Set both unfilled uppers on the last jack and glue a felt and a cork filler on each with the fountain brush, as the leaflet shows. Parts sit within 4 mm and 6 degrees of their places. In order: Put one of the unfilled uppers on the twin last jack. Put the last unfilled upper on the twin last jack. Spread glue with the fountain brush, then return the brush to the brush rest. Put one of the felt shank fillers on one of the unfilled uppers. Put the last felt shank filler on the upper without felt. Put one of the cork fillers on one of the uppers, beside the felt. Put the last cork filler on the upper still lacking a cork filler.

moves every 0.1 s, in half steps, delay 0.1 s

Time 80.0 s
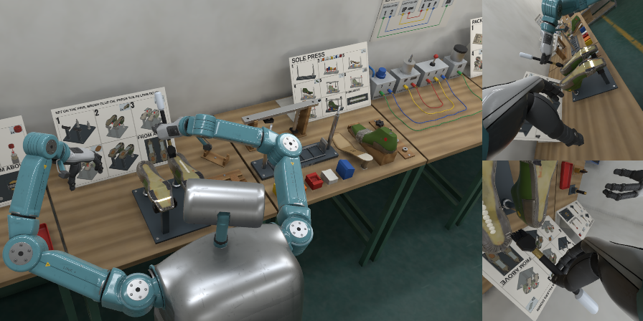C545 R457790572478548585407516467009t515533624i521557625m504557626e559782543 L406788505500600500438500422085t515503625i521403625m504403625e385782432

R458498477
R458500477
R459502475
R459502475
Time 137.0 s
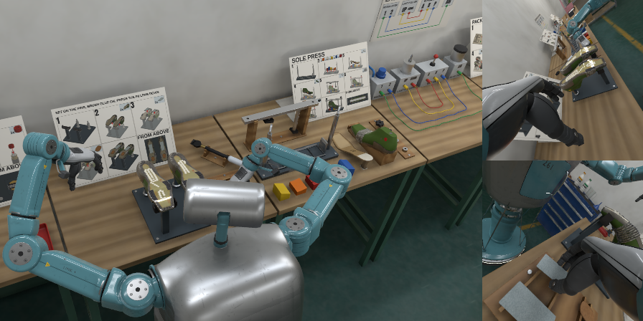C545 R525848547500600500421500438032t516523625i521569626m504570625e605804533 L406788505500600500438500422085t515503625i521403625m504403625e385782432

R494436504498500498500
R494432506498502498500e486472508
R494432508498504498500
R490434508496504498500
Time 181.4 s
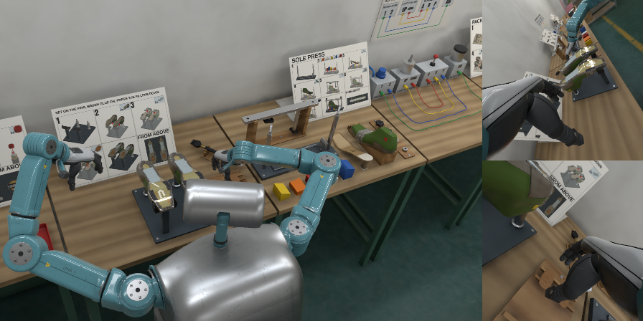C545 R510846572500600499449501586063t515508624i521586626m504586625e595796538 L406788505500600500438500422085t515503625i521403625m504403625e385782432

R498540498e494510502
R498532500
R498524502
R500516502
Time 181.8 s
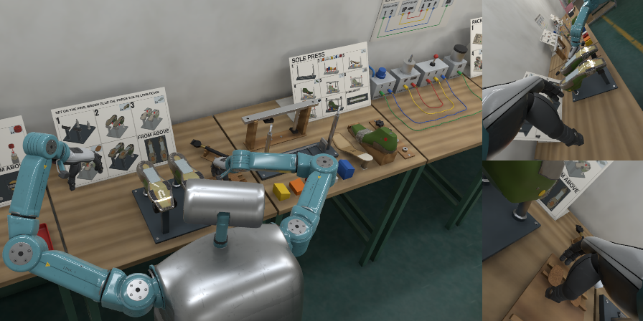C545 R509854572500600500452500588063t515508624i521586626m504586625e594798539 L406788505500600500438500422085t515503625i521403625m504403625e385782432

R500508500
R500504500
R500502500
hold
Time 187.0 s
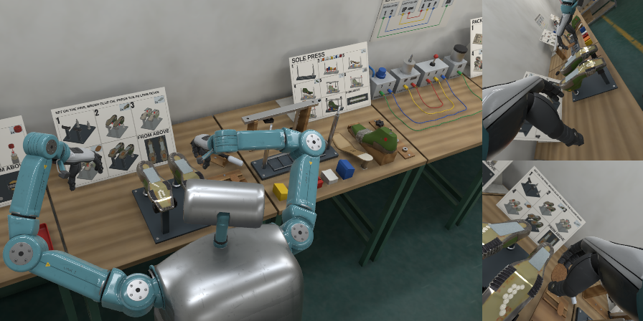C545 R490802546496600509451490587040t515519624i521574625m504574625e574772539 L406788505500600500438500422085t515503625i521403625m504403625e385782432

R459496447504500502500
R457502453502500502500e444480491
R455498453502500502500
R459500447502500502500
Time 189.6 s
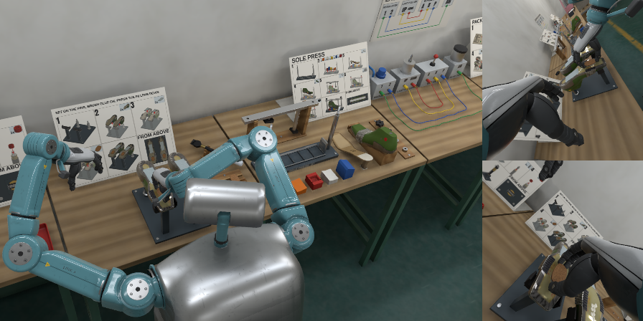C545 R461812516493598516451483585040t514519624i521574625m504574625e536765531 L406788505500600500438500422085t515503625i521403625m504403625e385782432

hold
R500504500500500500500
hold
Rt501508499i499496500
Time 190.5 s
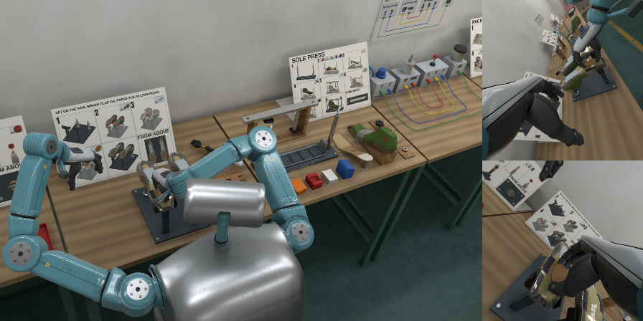C545 R461812516493598516451482585041t515518625i521574625m504574625e536765531 L406788505500600500438500422085t515503625i521403625m504403625e385782432

Rt500499500i500502500m500502500
Rt500498500i500502500m500503500
Rt500497500i500503500m500503500
Rt500495500i500506500m500505500
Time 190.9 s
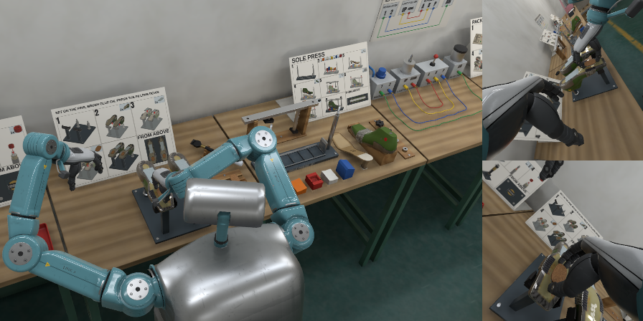C545 R461812516493598516451483585045t515516625i521576626m504576625e536765531 L406788505500600500438500422085t515503625i521403625m504403625e385782432

hold
R500494498m500503500
R502488498
R502486498
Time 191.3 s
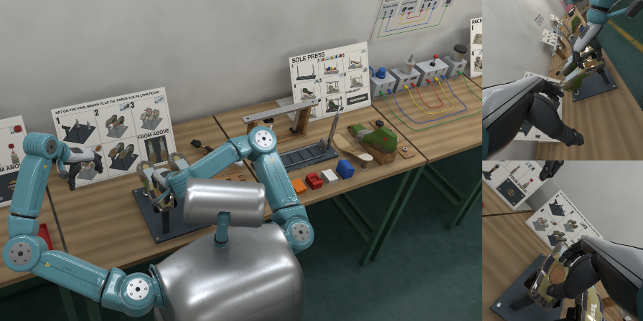C545 R461812516493598516451483585054t514512625i521581626m504581625e536765531 L406788505500600500438500422085t515503625i521403625m504403625e385782432

R502488498
R500492498
R500496500
hold
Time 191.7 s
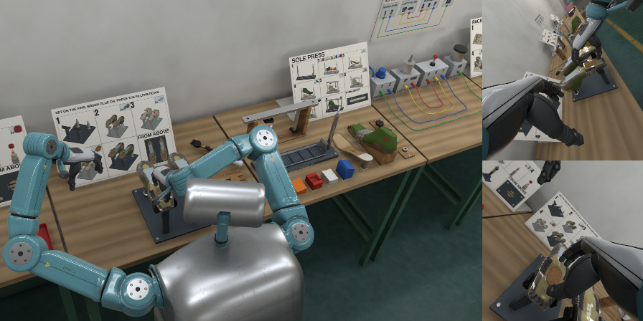C545 R461809516493599516451483585055t514512625i521582626m504582625e536764531 L406788505500600500438500422085t515503625i521403625m504403625e385782432

hold
Rt501506500i500495500m500495500
hold
Ri500495500m500495500
Rt500504500i500495500m500495500
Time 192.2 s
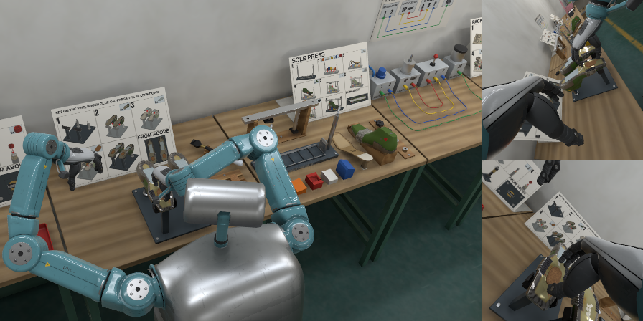C545 R461809516493598516451483585047t515516625i521578626m504578625e536764531 L406788505500600500438500422085t515503625i521403625m504403625e385782432

Rt500504500i500495500m500495500
Rt500504500i500494500m500495500
Rt500505500i500494500m500495500
Rt500505500i500494500m500495500
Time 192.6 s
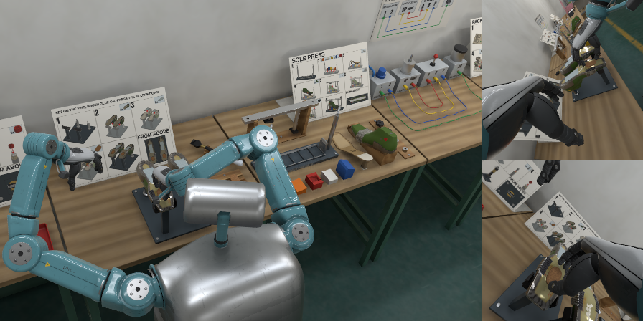C545 R461809516493598516451483585037t515520625i521572626m504572625e536764531 L406788505500600500438500422085t515503625i521403625m504403625e385782432

Rt500505500i500494500m500495500
Rt500506500i500494500m500495500
Rt500506500i500494500m500495500
Rt500506500i500494500m500495500
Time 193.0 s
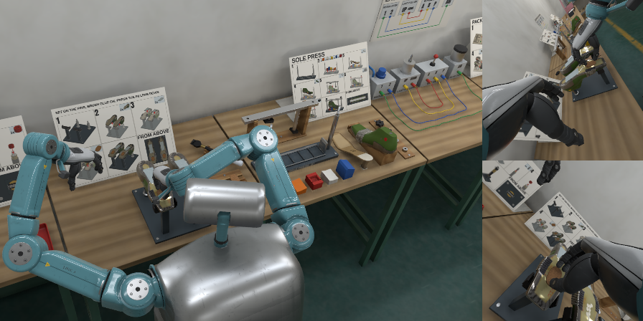C545 R461809516493598516451483585024t516526625i521564626m504566625e536764531 L406788505500600500438500422085t515503625i521403625m504403625e385782432

Rt500506500i500494500m500495500
Rt499506500i500494500m500495500
Rt499506500i500494500m500494500
Rt500506500i500493500m500494500
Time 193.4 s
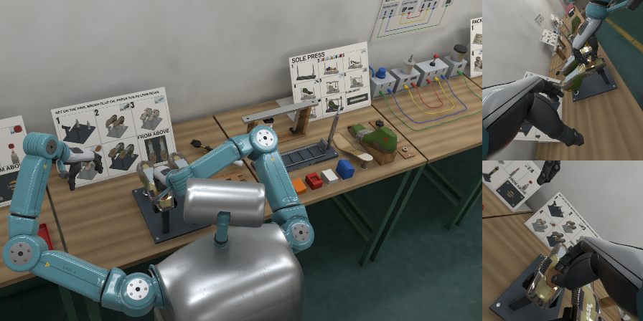C545 R461809516493598516451483585009t515534625i521557626m504559626e536764531 L406788505500600500438500422085t515503625i521403625m504403625e385782432

Rt500506499m500494499
Rt500505499i500498499m500497499
Rt501508498i499494498m500497499
R500502500t502516494i499489495m500496498
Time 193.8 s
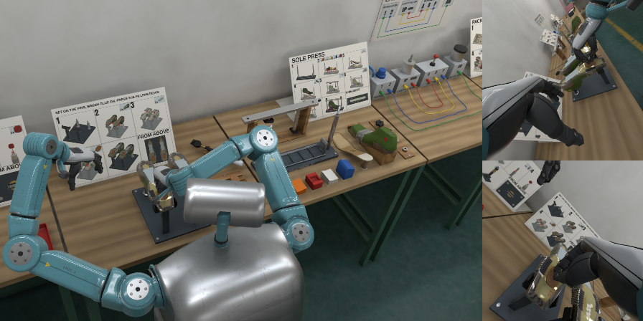C545 R461809516493598516451483585000t515540625i521551626m504553625e536764531 L406788505500600500438500422085t515503625i521403625m504403625e385782432

Rt503523489i498483492m501493496
R500502500t503524489i498483492m501493497
R500504500
R500506500
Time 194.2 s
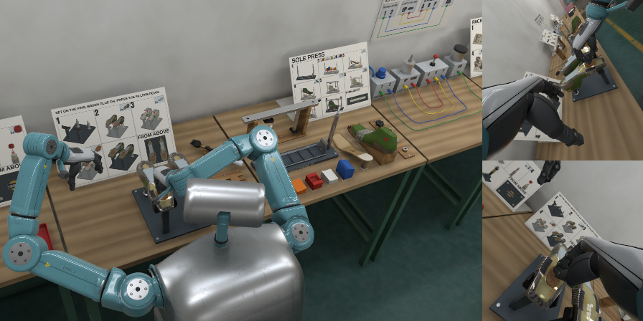C545 R461809516493598516451483585000t514545623i522550625m505550624e536764531 L406788505500600500438500422085t515503625i521403625m504403625e385782432

R500506500
R500508502
R500508502
R500508500
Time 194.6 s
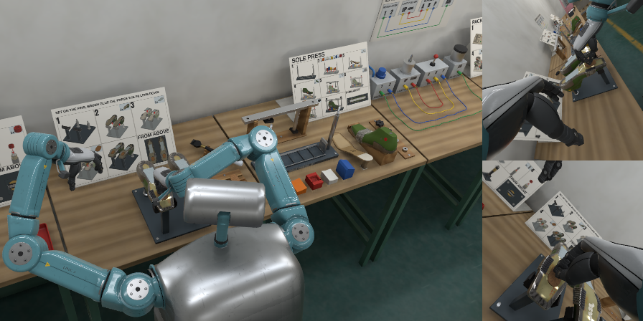C545 R461811516493598516451483585000t514545623i522550625m505550624e536765531 L406788505500600500438500422085t515503625i521403625m504403625e385782432

R500506500
R500508500
R498512502
R498514502
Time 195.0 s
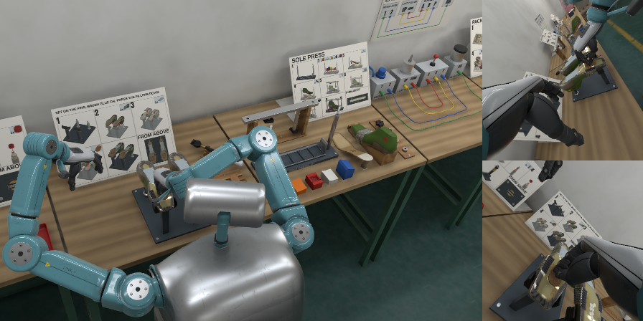C545 R461811516493598516451482585000t514545623i522550625m505550624e536765531 L406788505500600500438500422085t515503625i521403625m504403625e385782432

hold
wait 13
R500504498
R500494496
R502480496
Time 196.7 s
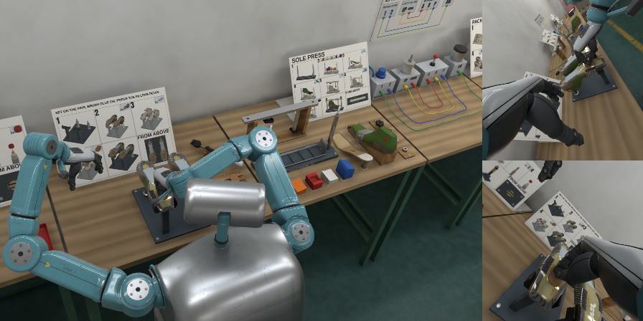C545 R461811516493598516451482585000t514545623i521550625m505550624e536765531 L406788505500600500438500422085t515503625i521403625m504403625e385782432

R504468496e508480492
R502476498
R500492500
hold
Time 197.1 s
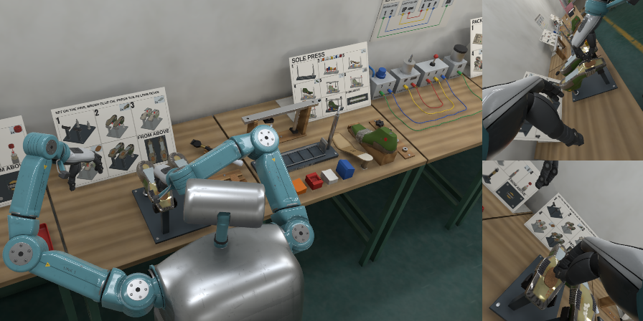C545 R462807515493598516451483585000t514545623i521550625m505550624e537763530 L406788505500600500438500422085t515503625i521403625m504403625e385782432

hold
R512490512t504521490m500495497
R527482525t503508496i499496497m500505500
R539480537498500500500t502483502i500519502m499523502
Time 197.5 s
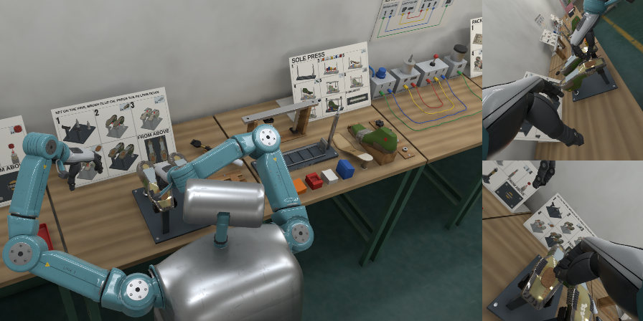C545 R463805517493598516451483585000t514545623i521550625m504550624e538762530 L406788505500600500438500422085t515503625i521403625m504403625e385782432

R545484543498500498500t502470502i502529501m500536502
R551488547498500498500t501466502i501528501m500527501
R557492551498500498500t500476500i499519499m500515499e574508521
R559496555498500498500i498510499
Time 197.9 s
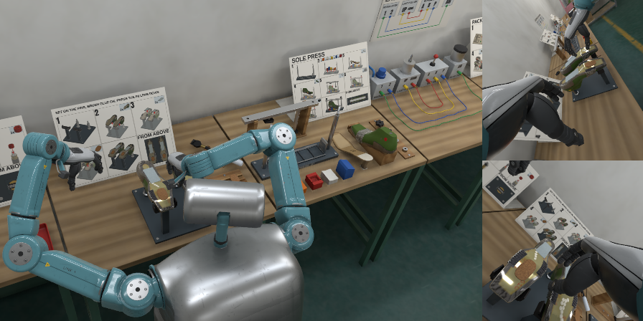C545 R473802526494599514450484585051t515515625i523579627m504583626e550764535 L406788505500600500438500422085t515503625i521403625m504403625e385782432

R557500555498502498500i499505499
R553504555496502498500
R553506557496500498500
R555508559496500498500
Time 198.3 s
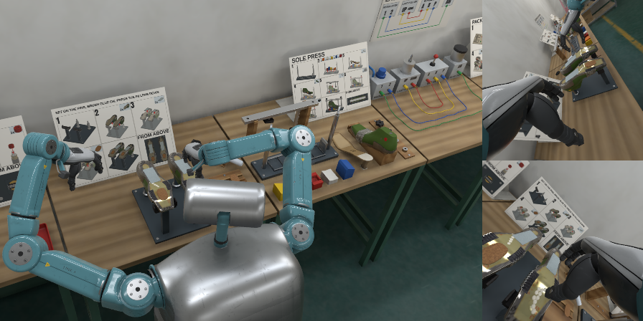C545 R486802538495599512451487586063t515508625i521586625m504586625e566768538 L406788505500600500438500422085t515503625i521403625m504403625e385782432

R555510561496500498500e570524501
R553512563496502498500 Le500500500
R555514559496502498500e562528493
R553520559496500498500 Le500506504
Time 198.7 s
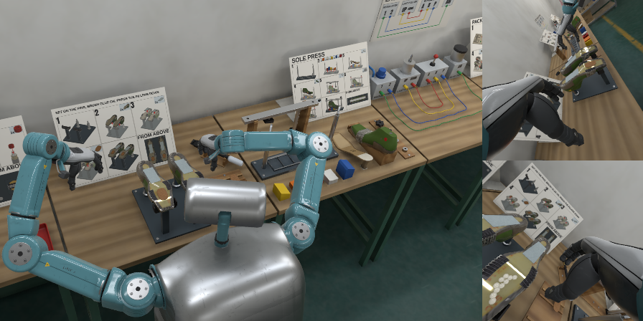C545 R498804551496600509451490587064t515507625i521586625m504586625e581774539 L406788505500600500438500422085t515503625i521403625m504403625e385781431

R549514559496500498500e552524491
R549520549496500498500
R543540549494502496500
R535550551
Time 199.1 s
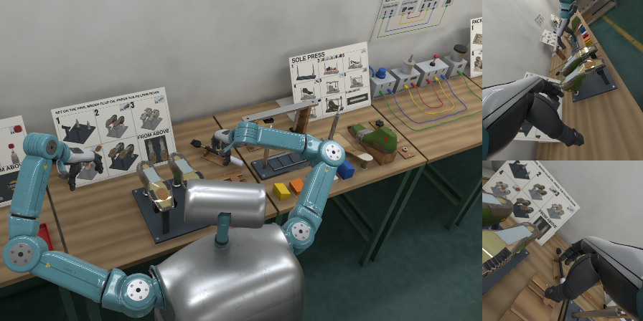C545 R509809562497600505451494587064t515507625i521586625m504586625e593780537 L406788505500600500438500422085t515503625i521403625m504403625e385782432

R535554543496500498500
R535558535496500498500
R533562535496500498500
R529568533
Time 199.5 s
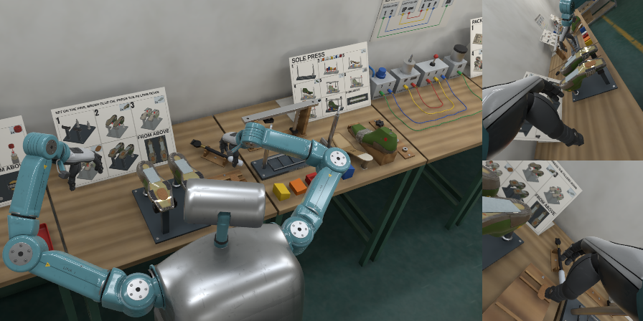C545 R517821571499600502451498587064t515507625i521586625m504586625e599787535 L406788505500600500438500422085t515503625i521403625m504403625e385782432

R527570529498502500500
R525574526498502500500e518522492
R520576522
R512570514
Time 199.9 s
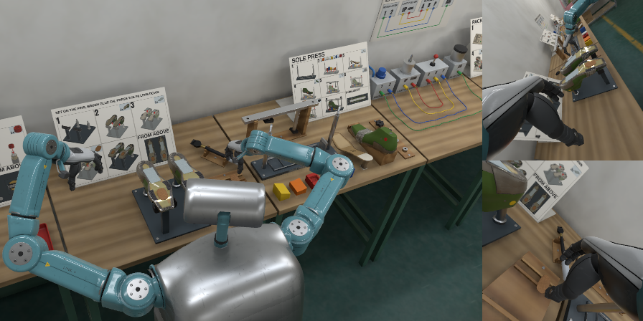C545 R522837578500600500452500588064t515507625i521586625m504586625e604793533 L406788505500600500438500422085t515503625i521403625m504403625e385782432

R506564504500500500500
R500554500
R498546500
R498536500
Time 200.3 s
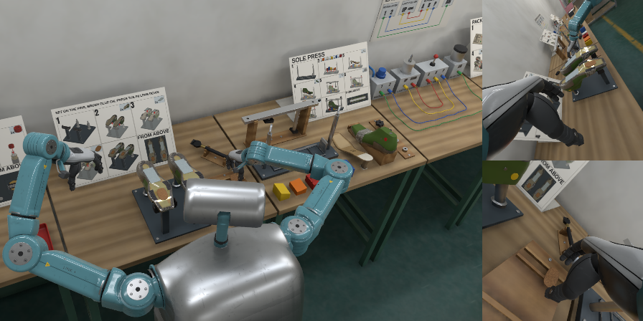C545 R523850579500600500452500588064t515507625i521586625m504586625e605798533 L406788505500600500438500422085t515503625i521403625m504403625e385782432

R500528500
R500518500
R498512500
hold
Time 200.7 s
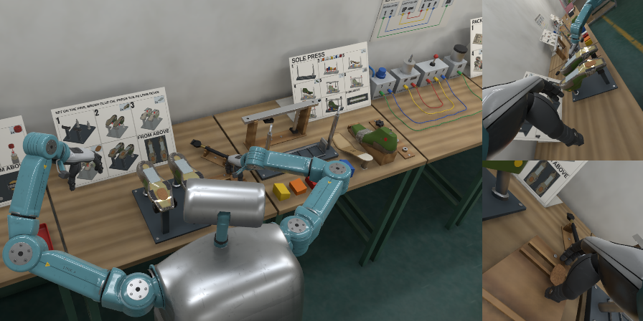C545 R523855579500600500452500588064t515507625i521586625m504586625e605800533 L406788505500600500438500422085t515503625i521403625m504403625e385782432

R500502500
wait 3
Rt500505500i500495500m500495500
hold
Rt500505500i500495500m500495500
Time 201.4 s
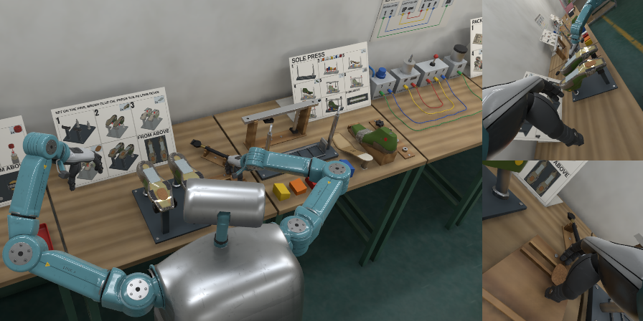C545 R523856579500600500452500588062t515508625i521585625m504585625e604800533 L406788505500600500438500422085t515503625i521403625m504403625e385782432

Rt500504500i500495500m500495500
Rt500504500i500495500m500495500
Rt500504500i500495500m500495500
Rt500504500i500495500m500495500
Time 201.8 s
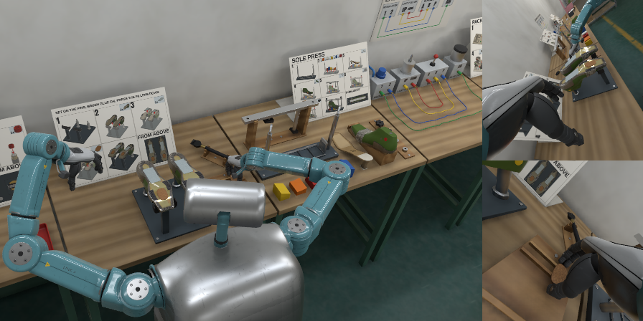C545 R523856579500600500452500588049t516514625i521578625m504578625e604800533 L406788505500600500438500422085t515503625i521403625m504403625e385782432

Rt500504500i500495500m500495500
Rt500504500i500495500m500495500
Rt500501500i500499500m500499500
Rt500505499i500498499m500499499
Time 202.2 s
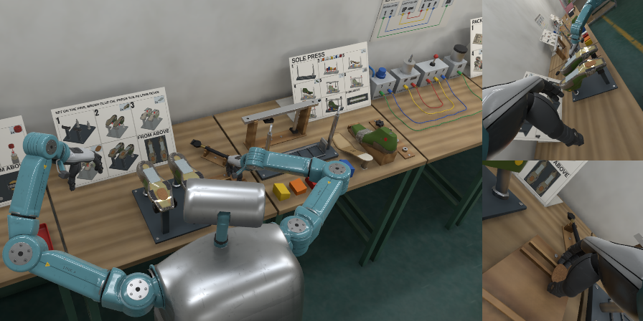C545 R523856579500600500452500588041t516517625i521573626m504573626e604800533 L406788505500600500438500422085t515503625i521403625m504403625e385782432

Rt500510498i500494499m500497499
Rt500507499i500495499
Rt499502500i500497500m500496500
Rt499498501i500502501m500496501
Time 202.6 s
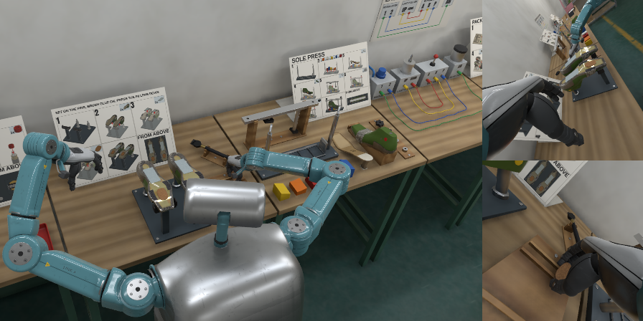C545 R523856579500600500452500588029t516525623i521568625m504570625e604800533 L406788505500600500438500422085t515503625i521403625m504403625e385782432

Rt500497501m500496501
Rm500495500
Rt500503499i500497499m500499499
Rt500508499i500494499m500499499
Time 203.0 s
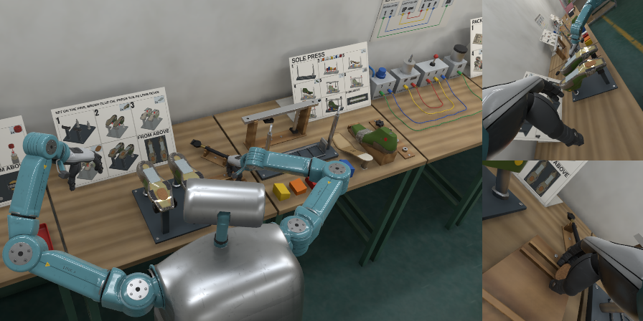C545 R523856579500600500452500588031t515522625i521570626m504567626e604800533 L406788505500600500438500422085t515503625i521403625m504403625e385782432

Rt500505499i500497499m500501499
Rt500495500i500506500m500508500
Rt500485500i500515500m500513500
Rt500483500i500517500m500516500
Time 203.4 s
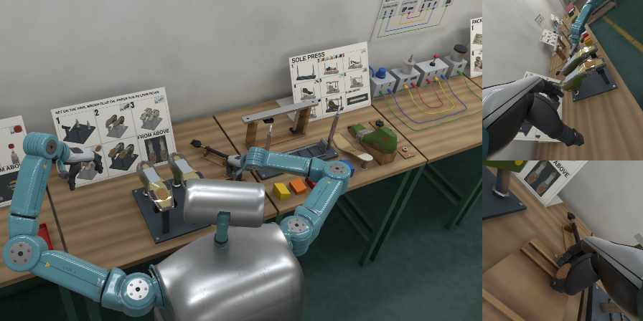C545 R523856579500600500452500588030t515525624i521569625m504570625e604800533 L406788505500600500438500422085t515503625i521403625m504403625e385782432

Ri500512500
Rt500494500m500506500
hold
hold
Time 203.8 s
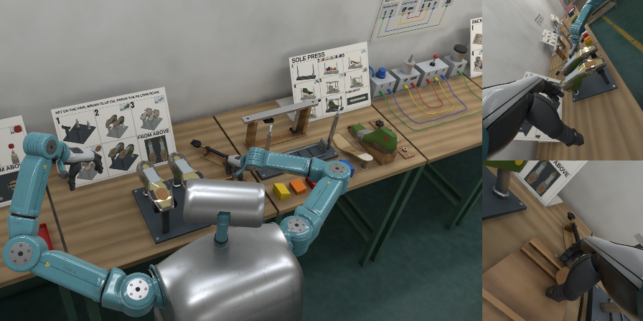C545 R523856579500600500452500588062t515508624i521586625m504585625e604800533 L406788505500600500438500422085t515503625i521403625m504403625e385782432

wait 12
R500492500
R498486500500498500500
R498482500502494498500
R498480500504490498500
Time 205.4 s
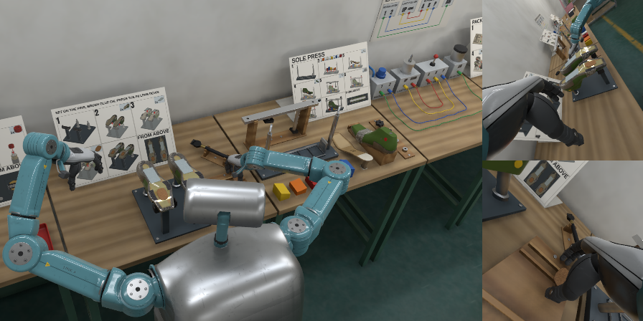C545 R523854579500600500451500587064t515507624i521586625m504586625e605800533 L406788505500600500438500422085t515503625i521403625m504403625e385782432

R500482502506482500500
R502486506510474500500
R502490510512468498500
R502494510512468498500e512492494
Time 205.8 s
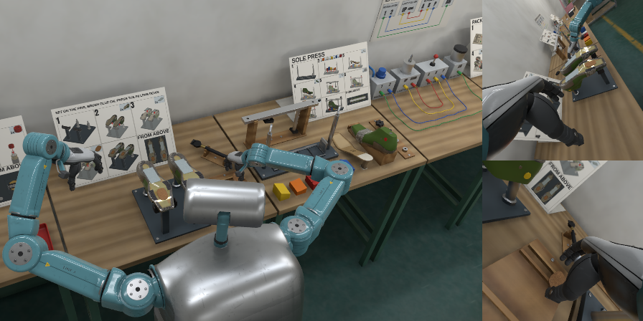C545 R523851579501600505440496580064t515507624i521586625m504586625e606799532 L406788505500600500438500422085t515503625i521403625m504403625e385782432

R500496510512468498500
R500500510512468498500
R502500510514468498500
R502502510514468498500
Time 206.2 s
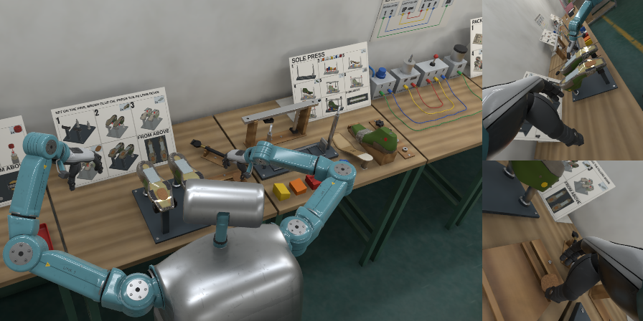C545 R523850582500599514422491563064t515507624i521586625m504586625e608798531 L406788505500600500438500422085t515503625i521403625m504403625e385783432

R500502510512468498500
R500502510512468498500
R500502510512470498500
R498506508510472498500
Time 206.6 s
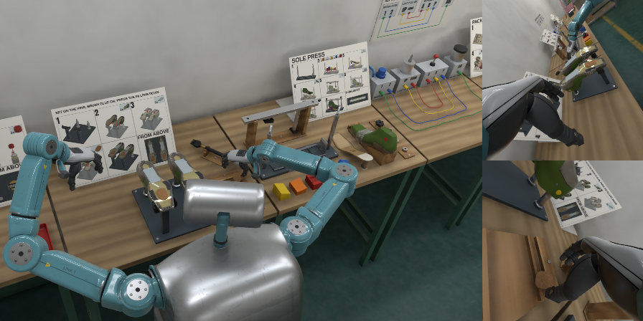C545 R523850584497597524410487541064t515507624i521586625m504586625e610799530 L406788505500600500438500422085t515503625i521403625m504403625e385783432

R498512506506480498500
R500516504504490500500
R500514500
R500510500
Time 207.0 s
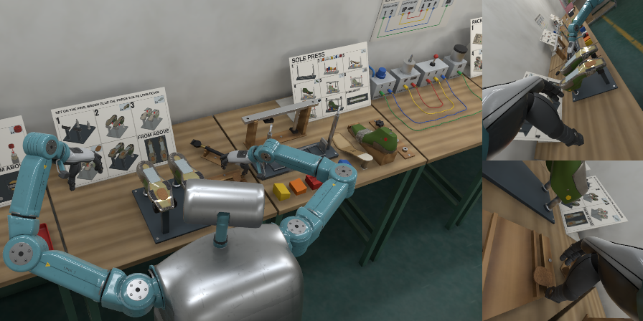C545 R523852586494596528404487526064t515507624i521586625m504586625e609800530 L406788505500600500438500422085t515503625i521403625m504403625e385783432

hold
hold
hold
R498500498
R496500496
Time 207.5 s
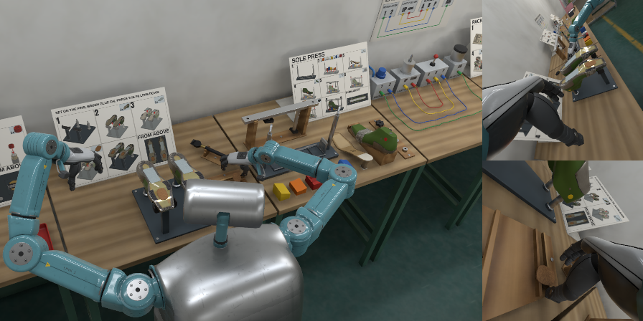C545 R523853586494596529404486526064t515507624i521586625m504586625e609800530 L406788505500600500438500422085t515503625i521403625m504403625e385783432

R494500496
R492500496
R490500494
R488500492
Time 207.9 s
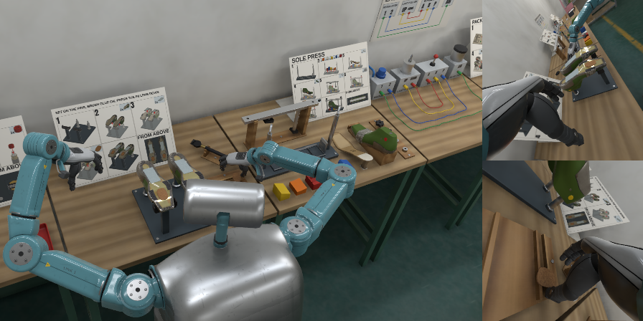C545 R522853585494596529405486526064t515507624i521586625m504586625e609800531 L406788505500600500438500422085t515503625i521403625m504403625e385783432

R488500492
R488500494
R490500494
R490500494
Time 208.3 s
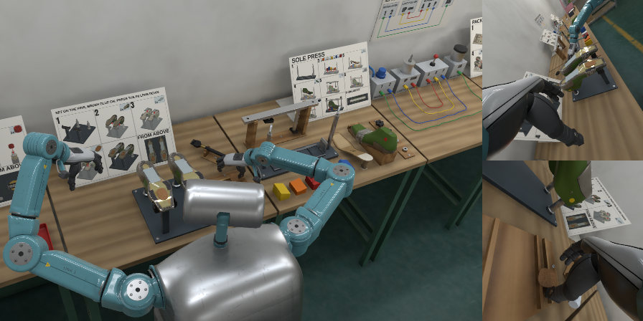C545 R519853584494596529404486526064t515507624i521586625m504586625e608800531 L406788505500600500438500422085t515503625i521403625m504403625e385783432

R490500494
R490500494
R492500496
R494500496e494492502
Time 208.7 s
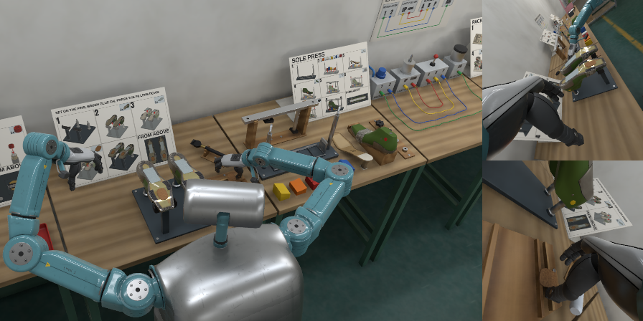C545 R517853583494596529405486526064t515507624i521586625m504586625e607801532 L406788505500600500438500422085t515503625i521403625m504403625e385783432

R496500498
hold
R500502500
hold
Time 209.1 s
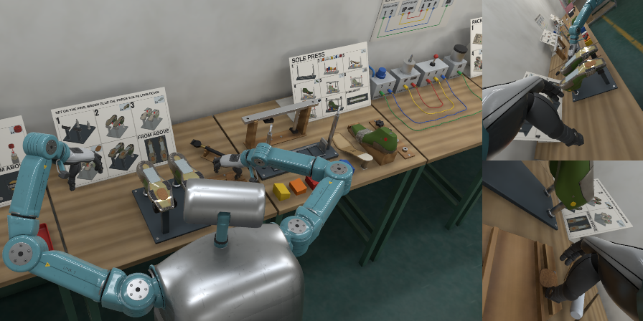C545 R516853582494596529404486526064t515507624i521586625m504586625e606799532 L406788505500600500438500422085t515503625i521403625m504403625e385782432

hold
hold
R502496502
R504490502
